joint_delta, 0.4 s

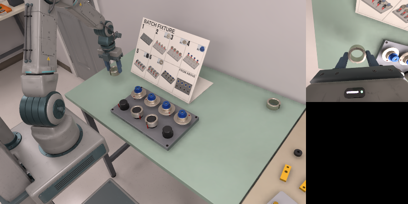R joints -33 33 -11 112 11 36 -4, 486 202 114, -1 1 -100, 33 -94 -1, 55. Torso joints 611. Base. Camera -78 -729 850, 47 56 -68, 68 -72 -12

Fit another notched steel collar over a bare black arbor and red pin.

R514418408679575420678490 B500500500
